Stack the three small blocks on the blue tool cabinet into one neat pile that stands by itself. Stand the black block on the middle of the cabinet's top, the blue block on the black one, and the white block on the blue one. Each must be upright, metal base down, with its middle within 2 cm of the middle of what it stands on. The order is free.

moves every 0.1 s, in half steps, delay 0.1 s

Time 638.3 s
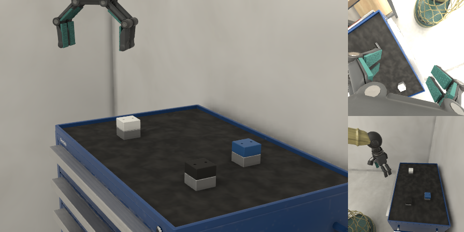C516 R459541510500600500404499528112e400442413

hold
R512510500500504500500
R532524498500510500500
R558544497500518500500
R579558497500526500500
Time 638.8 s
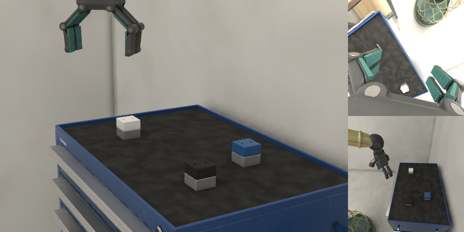C516 R468548509499600500407499537112e403443417

R587564497500534500500
R585562495500538498500
R581560496500538498500
R579560497500538498500e532526559
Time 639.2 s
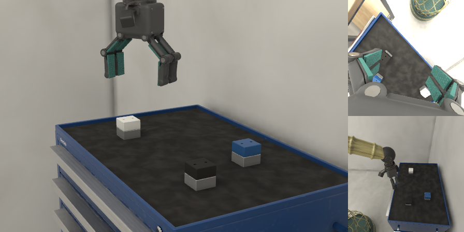C516 R484560509499600500419499558112e413447429

R579562497502540498500e534530560
R579566497502540498500e540532559
R576570495500538498500
R575578495500534498500
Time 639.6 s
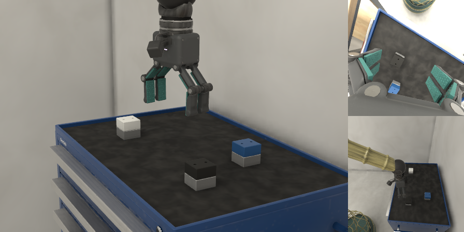C516 R501574508499600500439500579112e422454442

R559578499500528498500
R538572498502520498500
R516550499502510498500
R504522499
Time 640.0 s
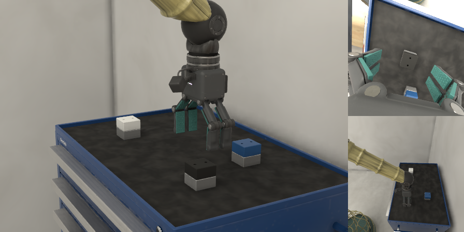C516 R510589508500600500452500588112e431461450

R498506500
hold
hold
hold
hold
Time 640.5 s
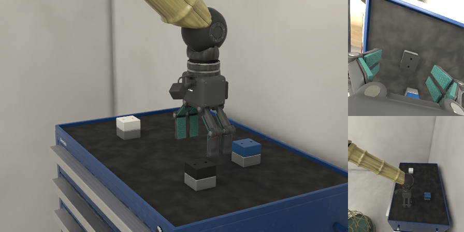C516 R510590508500600500452500588112e431461451

hold
R498498500500502500500
hold
R498498498500500500500
hold
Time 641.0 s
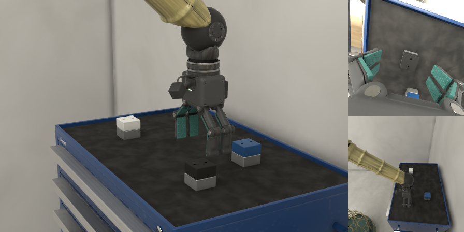C516 R510590508500600500452500588112e431461451

hold
R500502502
R499516506
R498530511500498500500
R498544513
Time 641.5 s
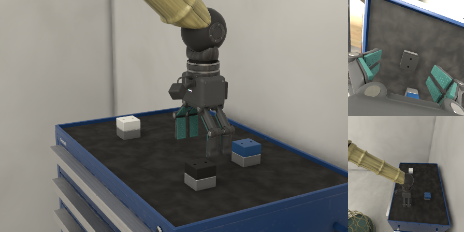C516 R510593509500600500452500588112e432462452

R498550513500498500484
R498548509
R497540505500500500466e510518518
R498530500e507514515
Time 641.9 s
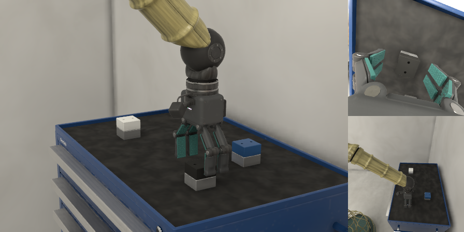C516 R510602511500600500451500587092e436467457

R498520500502500500460e508508509
R500512500502500500460
R500508498500500500470
hold
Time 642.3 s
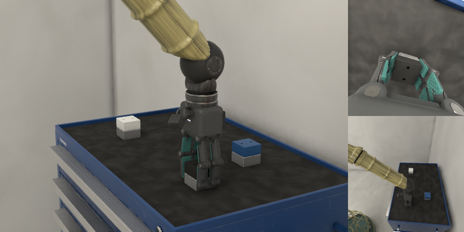C516 R510606511500600500451500587048e437468458

hold
R499484504500500500490
R498464513500500500490
R496446540500500500490
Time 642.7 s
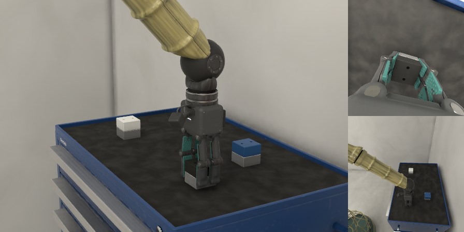C516 R510602513500600500451500587048e436467458

R493442569
R492458593
R492480605
R491494608
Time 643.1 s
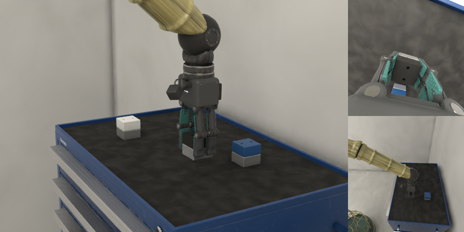C516 R508594533499600499451501587048e432471464

R490496606e496550550
R490500602
R490506596
R494512575
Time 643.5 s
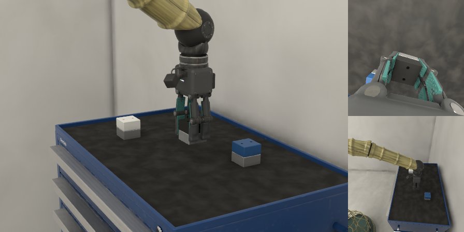C516 R506595552499600499451501587048e432483474

R498514549
R499510525
R498504509
hold
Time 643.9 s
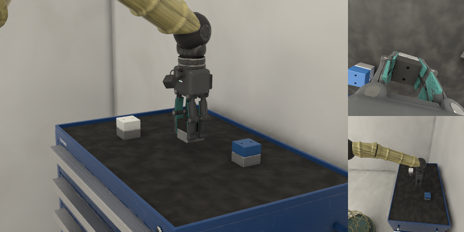C516 R506598559499600500451500587048e434488478

R500498498
hold
hold
hold
hold
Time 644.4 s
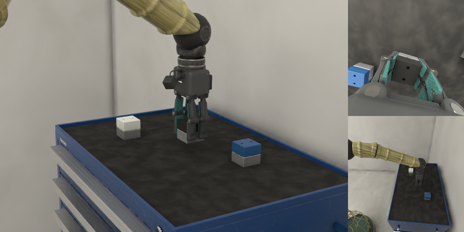C516 R506598559499600500451500587048e434488478

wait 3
R500510498
R500524498502502498500
R500532500
R498528500
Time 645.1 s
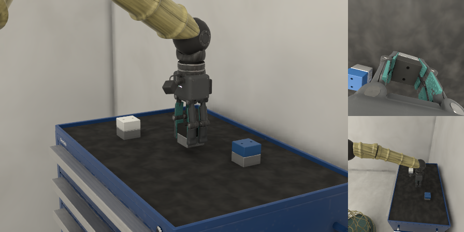C516 R506602559500600500452500588048e434489479

R498522498
R500516498500500500524
R500508500
hold
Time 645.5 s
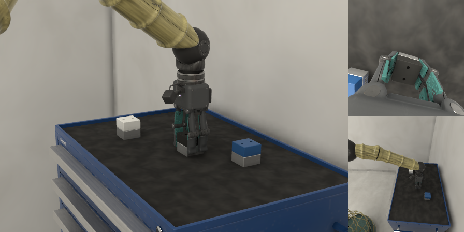C516 R506606559500600500452500588070e435491480

hold
hold
hold
R500474500500500500540
R502446498
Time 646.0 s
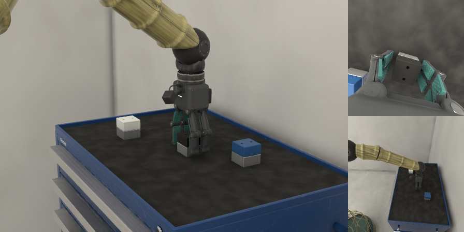C516 R506605559500600500452500588073e434490480

R514420489e494470479
R535414479
R563436469
R587470456
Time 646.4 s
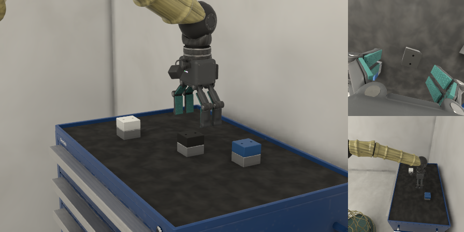C516 R515588554500600501452500588112e437484474

R598492450
R596500450
R579504458
R561508468e538510495
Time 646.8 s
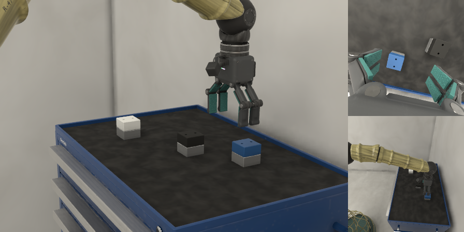C516 R533588545500600500452500588112e451484470

R533510483
R509506496
hold
R498498498
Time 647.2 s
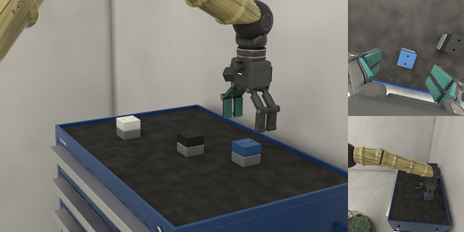C516 R537589543500600500452500588112e453485470

hold
hold
hold
hold
hold
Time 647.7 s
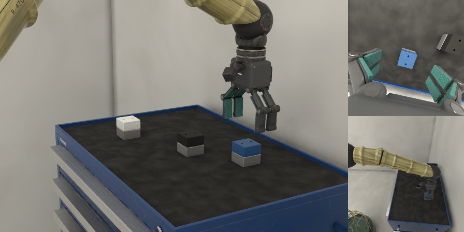C516 R538589543500600500452500588112e453485470

R496500503
hold
hold
hold
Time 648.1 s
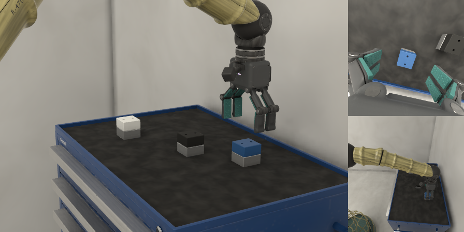C516 R537589543500600500452500588112e453485470

R498514500
R498532500500498500500
R498548502
R498554502498500500484
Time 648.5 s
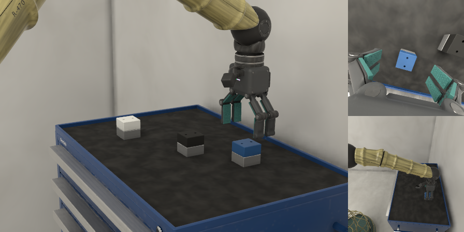C516 R537597543500600500451500587112e454488471

R498550500500500500500
R498540500500500500465
R498528498
R500520500500500500460
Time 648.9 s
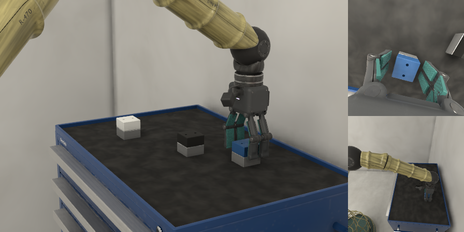C516 R537605543500600500451500587073e456492474

R500512500500500500460
R498506500500500500469
hold
hold
hold
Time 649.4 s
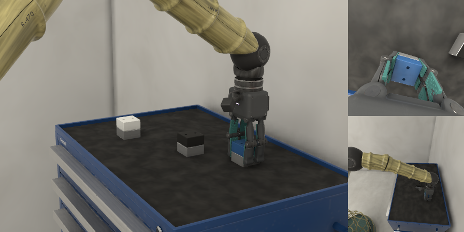C516 R537606544500600500451500587048e456492474

R498482500
R496460501
R491430504
R481408508e470466483
R462408516e457464488
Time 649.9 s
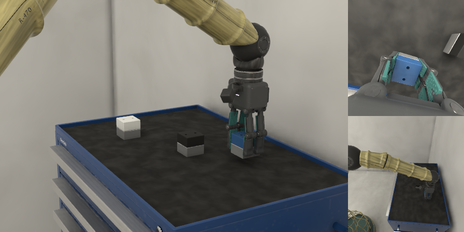C516 R536596544500600500451500587048e453487471

R442422526e450468494
R424450538e444478503
R413476544500500500500e441490510
R413496544e442498514
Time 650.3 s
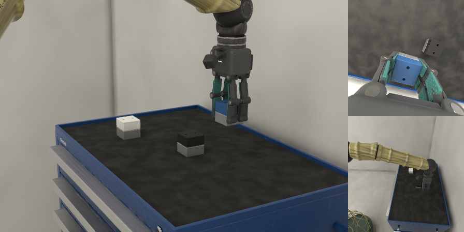C516 R523583551500600500451500587048e441482472

R420504538e450500514
R437510531e462502514
R457514521e476506511
R478512511
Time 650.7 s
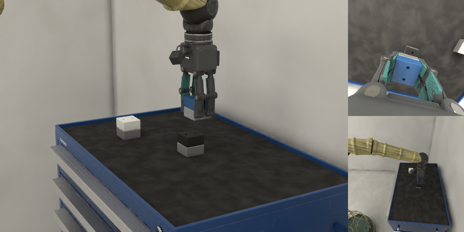C516 R507584558500600500451500587048e432483475

R493506504
hold
hold
hold
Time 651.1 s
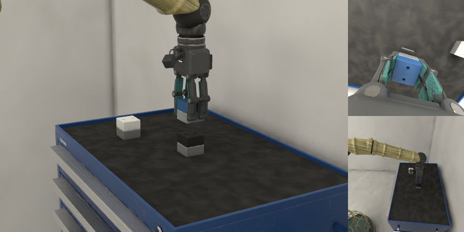C516 R505586559500600500451500587048e431483475

hold
R500498498
R501498496
hold
hold
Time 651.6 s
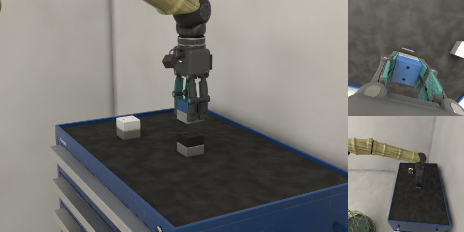C516 R506586559500600500451500587048e432483475

hold
R498508502
R498518502
R499526504
R498524502
